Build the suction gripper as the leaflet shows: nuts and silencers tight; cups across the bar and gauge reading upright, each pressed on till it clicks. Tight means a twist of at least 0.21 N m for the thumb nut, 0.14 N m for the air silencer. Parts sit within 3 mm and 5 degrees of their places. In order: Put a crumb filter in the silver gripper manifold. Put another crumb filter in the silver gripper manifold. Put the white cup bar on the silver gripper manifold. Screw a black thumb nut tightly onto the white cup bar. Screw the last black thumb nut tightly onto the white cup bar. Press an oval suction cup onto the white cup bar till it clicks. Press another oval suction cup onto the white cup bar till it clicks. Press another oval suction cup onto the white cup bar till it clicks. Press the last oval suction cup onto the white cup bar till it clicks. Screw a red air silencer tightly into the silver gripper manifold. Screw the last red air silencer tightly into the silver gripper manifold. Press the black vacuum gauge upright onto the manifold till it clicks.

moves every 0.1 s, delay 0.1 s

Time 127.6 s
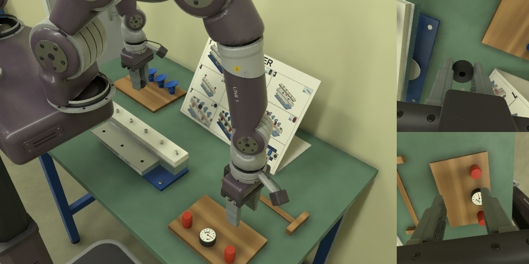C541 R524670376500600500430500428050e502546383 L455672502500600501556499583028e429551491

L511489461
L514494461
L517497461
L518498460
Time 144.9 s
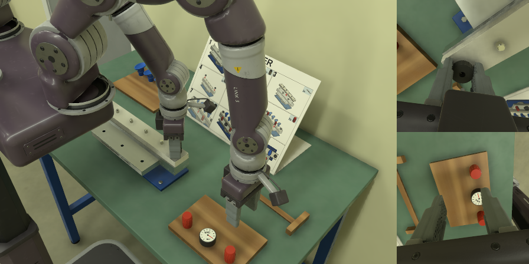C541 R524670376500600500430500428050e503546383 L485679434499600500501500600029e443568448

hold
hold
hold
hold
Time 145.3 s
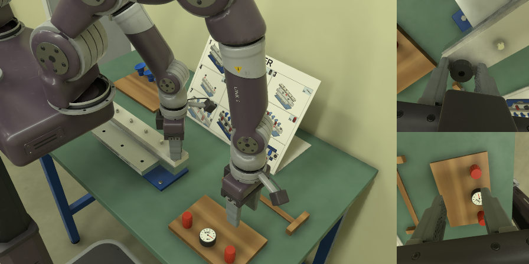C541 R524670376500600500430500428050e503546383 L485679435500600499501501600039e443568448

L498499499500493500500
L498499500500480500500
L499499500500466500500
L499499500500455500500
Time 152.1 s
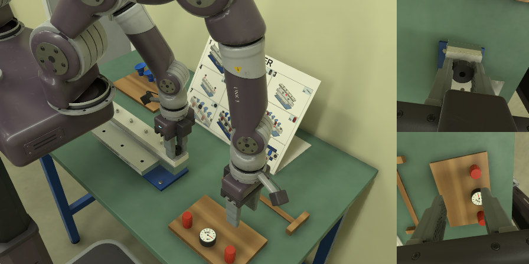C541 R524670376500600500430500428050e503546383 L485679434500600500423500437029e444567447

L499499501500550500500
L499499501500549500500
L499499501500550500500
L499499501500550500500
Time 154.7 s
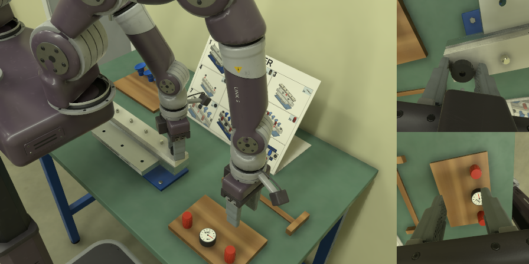C541 R524670376500600500430500428050e503546383 L485679435500600500455500590039e444567447

L499499501500447500500
L499499501500447500500
L499499500500447500500
L499499500500447500500
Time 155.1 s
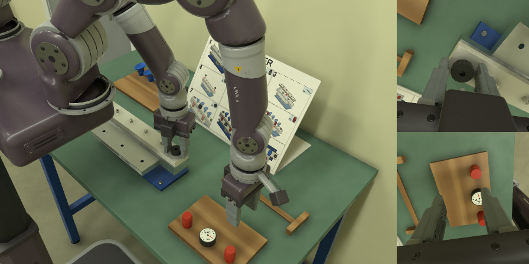C541 R524670376500600500430500428050e503546383 L485679435500600500405500530039e444567447

L498499500500447500500
L498499500500446500500
L499499500500447500500
L499500500500447500500
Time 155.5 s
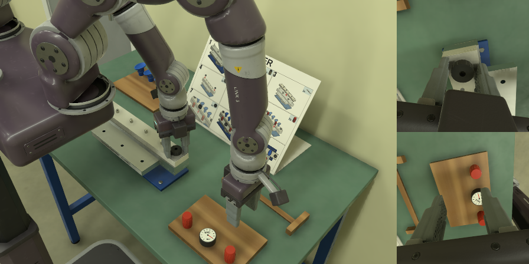C541 R524670376500600500430500428050e503546383 L485679434500600500412500452039e444567447

L499500500500447500500
L498499500500447500500
L498499500500447500500
L499499500500447500500
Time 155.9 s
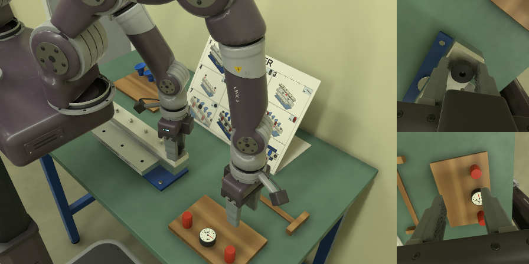C541 R524670376500600500430500428050e503546383 L485680434500600500483500402039e444567447

L499498500500447500500
L499498501500447499500
L499499501500447499500
L498499500500446500500
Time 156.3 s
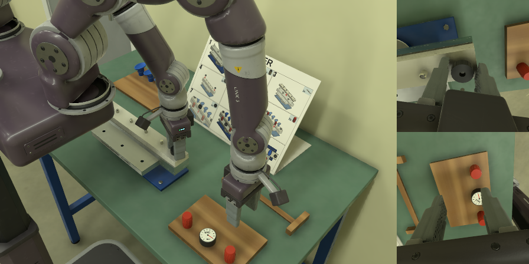C541 R524670376500600500430500428050e503546383 L485679434500600501550500414039e444567447

L498499500500447500500
L499500500500447500500
L499500500500447500500
L499499500500447499500
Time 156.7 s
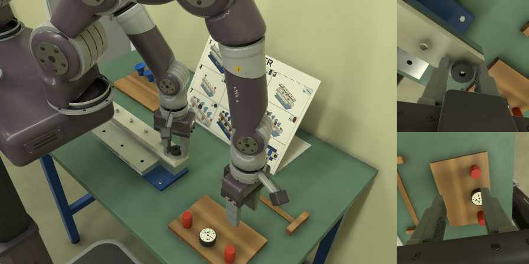C541 R524670376500600500430500428050e503546383 L485679434499600501597501476039e444567447

L499499501500447499500
L499499501500447500500
L499499500500448500500
L499499500500456499500
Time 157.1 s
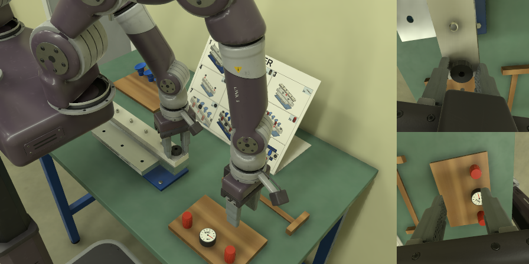C541 R524670376500600500430500428050e503546383 L486679434499600500585501553039e444567447

L498499500500466499500
L498499500500481500500
L499499500500494500500
hold
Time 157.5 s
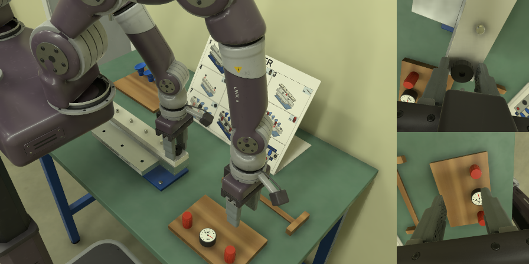C541 R524670376500600500430500428050e503546383 L486679434500600500555500583039e444567447

hold
L499499501500500500496
hold
L499499500500500500496
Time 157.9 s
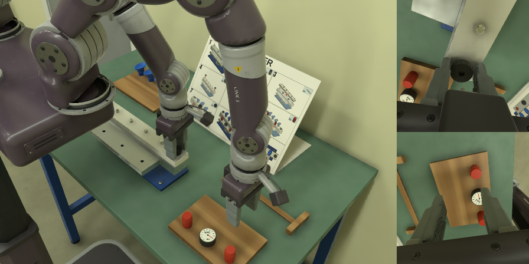C541 R524670376500600500430500428050e503546383 L486679435500600500555500583035e444567447

hold
L498499500500500500496
hold
L499500501500500500496
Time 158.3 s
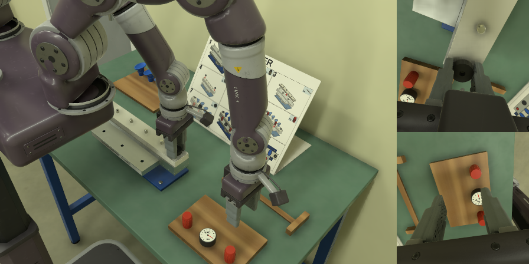C541 R524670376500600500430500428050e503546383 L486679434500600500555500583028e444567447

hold
L499500501500500500496
hold
L499500501500500500505
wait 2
L499500501500513500500
L499500501500527500500
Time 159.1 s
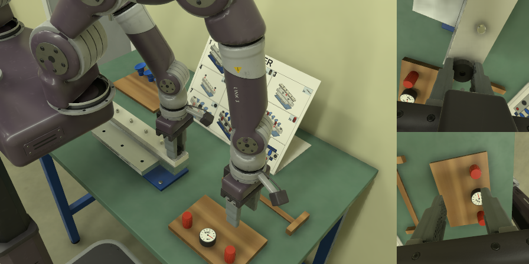C541 R524670376500600500430500428050e503546383 L486679434499600500555500583028e444567447

L499500501500538500500
L499500501500545500500
L499500501500549500500
L499500501500551500500
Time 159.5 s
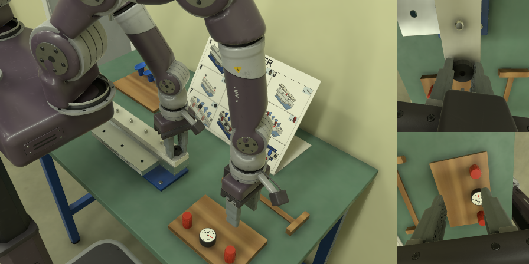C541 R524670376500600500430500428050e503546383 L486679434500600500590500544028e444567447

L499500501500551500500
L499500501500550500500
L499500501500550500500
L499500501500550500500
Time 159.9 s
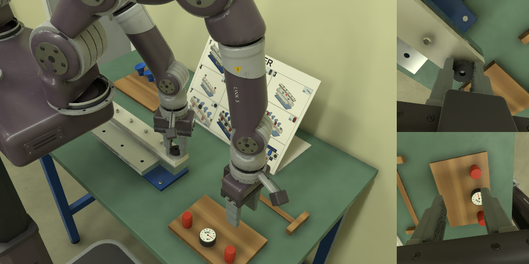C541 R524670376500600500430500428050e503546383 L485679434500600500596500471028e444567447

L499500501500550500500
L499500501500550500500
L499499501500550500500
L499499500500549500500
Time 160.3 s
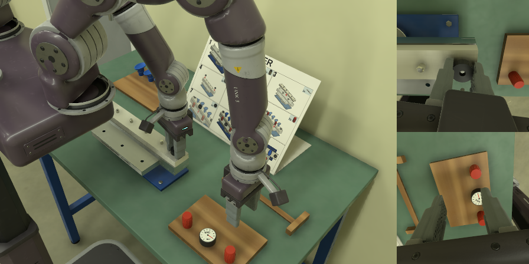C541 R524670376500600500430500428050e503546383 L485679434500600500550500413028e444567447

L499500500500549500500
L499500500500550500500
L499500500500550500500
L499500500500550500500
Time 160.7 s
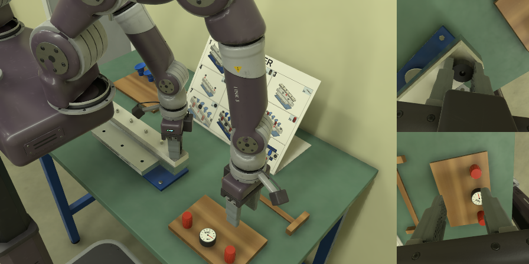C541 R524670377500600500430500428050e503546383 L485679434500600500478500403028e444567447

L499500500500550500500
L499500500500550500500
L499500500500550500500
L499500500500550500500
